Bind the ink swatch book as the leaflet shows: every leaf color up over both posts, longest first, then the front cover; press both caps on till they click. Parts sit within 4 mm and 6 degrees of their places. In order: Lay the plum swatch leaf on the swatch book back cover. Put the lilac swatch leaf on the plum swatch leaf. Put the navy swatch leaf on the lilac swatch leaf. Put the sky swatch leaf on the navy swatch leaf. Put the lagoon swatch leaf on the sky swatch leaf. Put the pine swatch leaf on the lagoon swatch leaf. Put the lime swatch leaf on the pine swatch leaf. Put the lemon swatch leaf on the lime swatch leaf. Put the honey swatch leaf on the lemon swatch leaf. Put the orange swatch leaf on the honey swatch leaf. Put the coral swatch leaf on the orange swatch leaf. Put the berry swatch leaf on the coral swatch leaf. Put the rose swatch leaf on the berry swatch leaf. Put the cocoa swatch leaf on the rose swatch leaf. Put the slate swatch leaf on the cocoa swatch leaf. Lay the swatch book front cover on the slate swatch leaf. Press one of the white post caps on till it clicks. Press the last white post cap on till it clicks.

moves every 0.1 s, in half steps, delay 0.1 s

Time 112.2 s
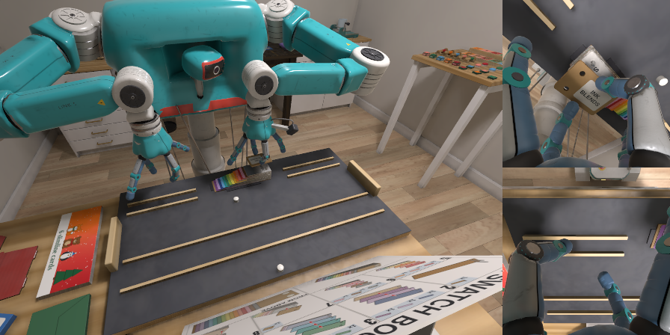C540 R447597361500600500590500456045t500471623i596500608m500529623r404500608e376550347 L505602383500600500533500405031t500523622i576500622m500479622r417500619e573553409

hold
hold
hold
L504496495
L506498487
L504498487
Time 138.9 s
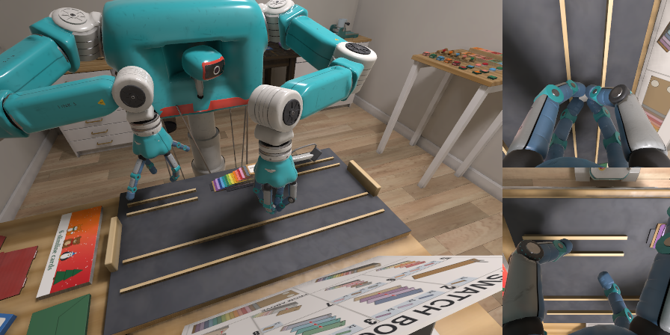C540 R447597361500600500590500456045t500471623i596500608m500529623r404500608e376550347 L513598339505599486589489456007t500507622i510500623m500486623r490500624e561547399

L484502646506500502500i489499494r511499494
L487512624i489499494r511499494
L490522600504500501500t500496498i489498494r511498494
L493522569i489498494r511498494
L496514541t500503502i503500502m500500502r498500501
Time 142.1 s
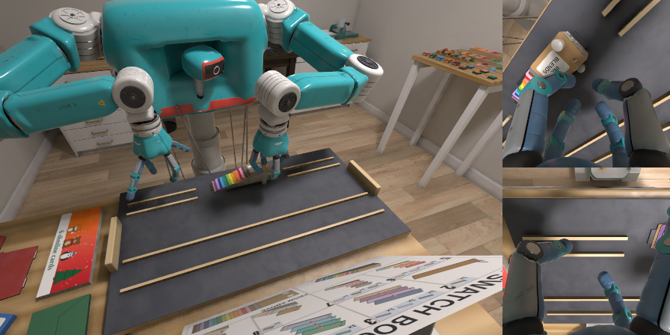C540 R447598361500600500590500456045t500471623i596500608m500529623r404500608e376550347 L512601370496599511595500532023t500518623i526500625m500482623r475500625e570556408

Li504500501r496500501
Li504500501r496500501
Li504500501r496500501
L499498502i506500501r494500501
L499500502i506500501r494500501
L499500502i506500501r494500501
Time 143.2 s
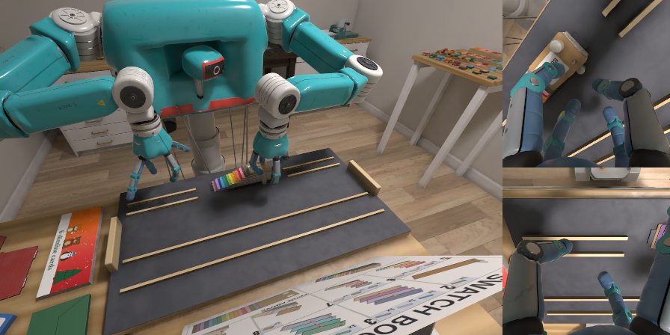C540 R447598361500600500590500456045t500471623i596500608m500529623r404500608e376550347 L512602370496599511595500532023t500518623i541500627m500482623r459500627e570557408

Li506500500r494500500
Li502500499r498500499
Li506500500r494500500
Li506500500r494500500
Li506500500r494500500
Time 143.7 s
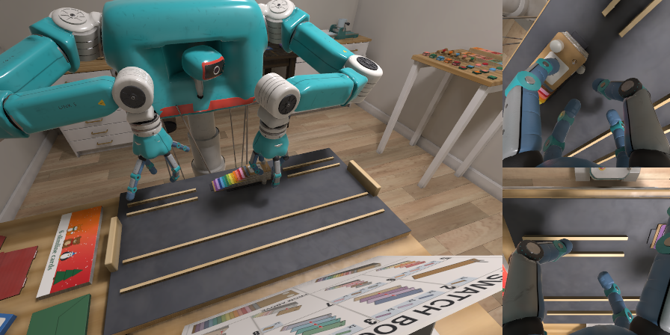C540 R447598361500600500590500456045t500471623i596500608m500529623r404500608e376550347 L512602370496599511595500532023t500518623i547500627m500482623r453500627e570557408

Li506500499r494500499
Li506500499r494500499
Li506500499r494500499
Li506500499r494500499
Li506500499r494500499
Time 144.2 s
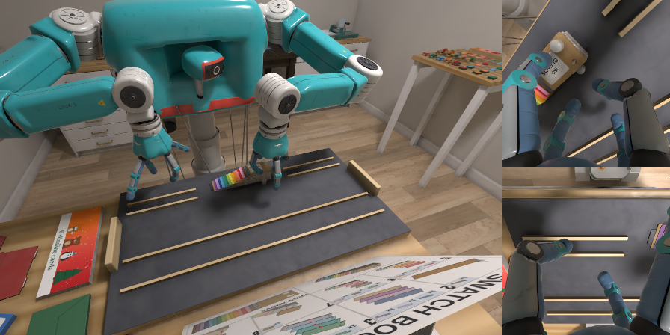C540 R447598361500600500590500456045t500471623i596500608m500529623r404500608e376550347 L512602370496599511595500532023t500518623i557500626m500482623r443500626e570557408

Li506500499r494500499
Li506500498r494500498
Li506500498r494500498
Li506500498r494500498
Li519500492r481500492
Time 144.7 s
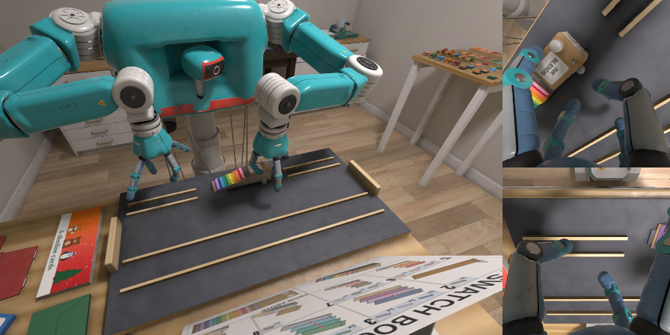C540 R447598361500600500590500456045t500471623i596500608m500529623r404500608e376550347 L512602370496599511595500532023t500518623i565500624m500482623r435500624e570557408

L499498502i519500492r481500492
L499502502i518500490r482500490
L499504502i517500488r484500489
L497504501i514500490r487500490
L497502501
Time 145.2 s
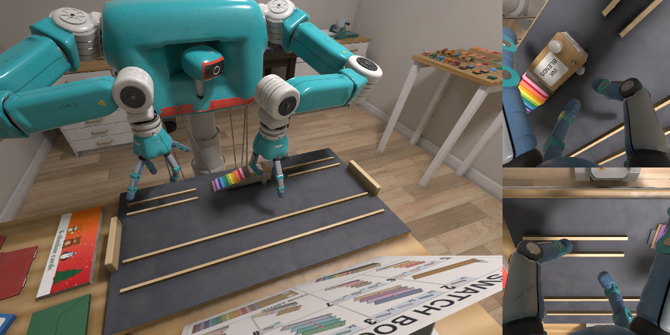C540 R447598361500600500590500456045t500471623i596500608m500529623r404500608e376550347 L512603370496599511595500532023t500518623i589500614m500482623r412500614e570557409

L499502502r495500496
L499504502
L499504502
L499502502i500500499
L499502502
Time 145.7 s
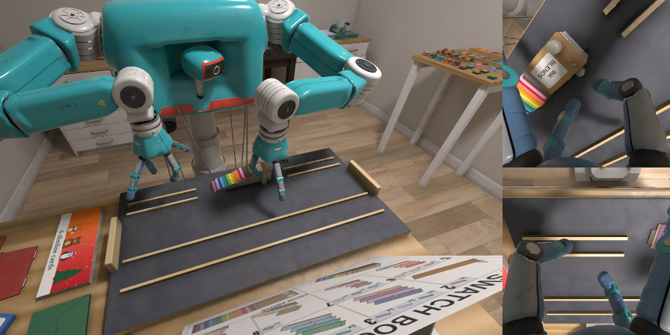C540 R447598361500600500590500456045t500471623i596500608m500529623r404500608e376550347 L512604370496599511595500532023t500518623i598500607m500482623r405500608e570558409

L499502502i502500498
L499502502i504500496
Li504500496
Li501500499
hold
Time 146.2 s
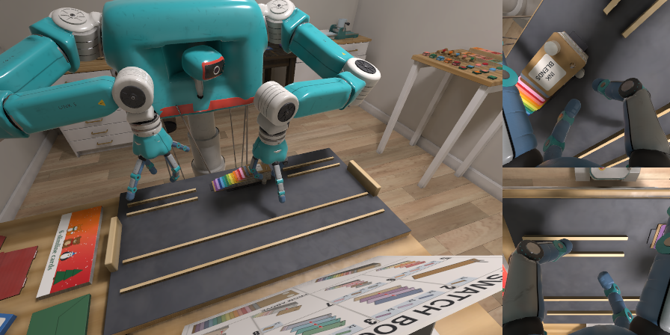C540 R447598361500600500590500456045t500471623i596500608m500529623r404500608e376550347 L512606370496599511595500532023t500518623i599500605m500482623r404500608e570559409

hold
L498510506i501500499r499500499
L498522512
L498530514
L496532513i501500499
L495526511i501500499
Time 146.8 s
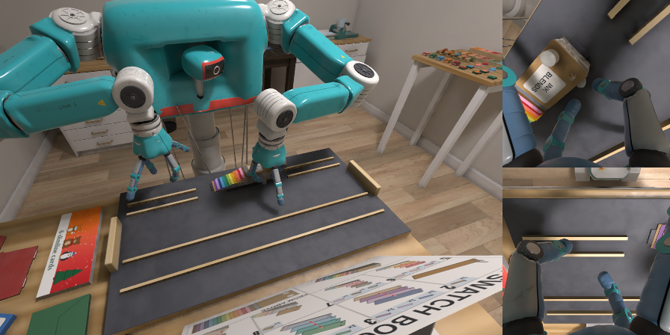C540 R447598361500600500590500456045t500471623i596500608m500529623r404500608e376550347 L511611372496599511595500532023t500518623i600500605m500482623r405500608e570561410

L497516510
L498508508i501500499
L498502506i501500499
L498500506
L500500506i501500499
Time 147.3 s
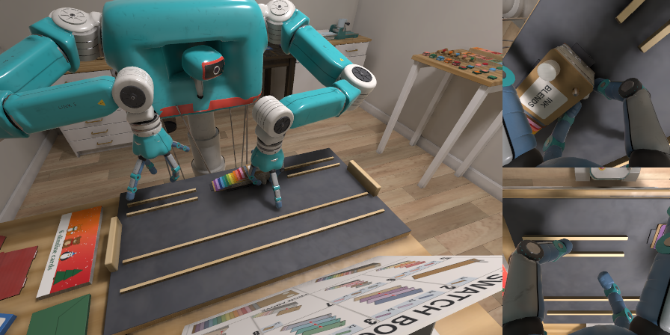C540 R447598361500600500590500456045t500471623i596500608m500529623r404500608e376550347 L511615373496599511595500532022t500518623i601500603m500482623r405500608e570564412

Li501500499
hold
Li501500499
hold
Lm500499500
L503500505
L505500506
L506498506m500500501
L507498504
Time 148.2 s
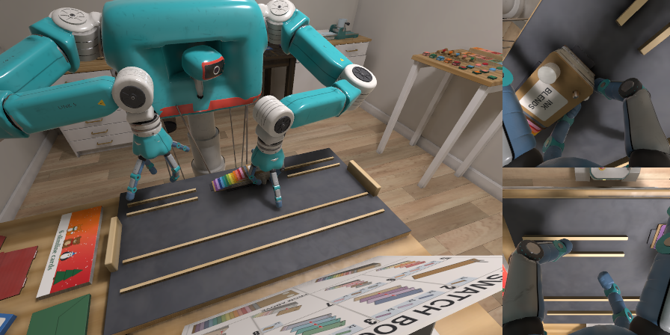C540 R447598361500600500590500456045t500471623i596500608m500529623r404500608e376550347 L511615373496599511595500532023t500518623i603500602m500482622r405500608e570564412

L507498504
hold
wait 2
L501498503
L503496503
L505496504500500500500
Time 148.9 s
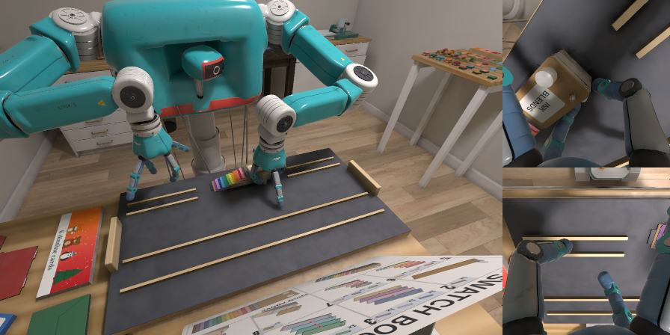C540 R447598361500600500590500456045t500471623i596500608m500529623r404500608e376550347 L512615374496599511595500532023t500518623i603500602m500482623r405500608e571564413

L505498504
L505498504
hold
L504498501
hold
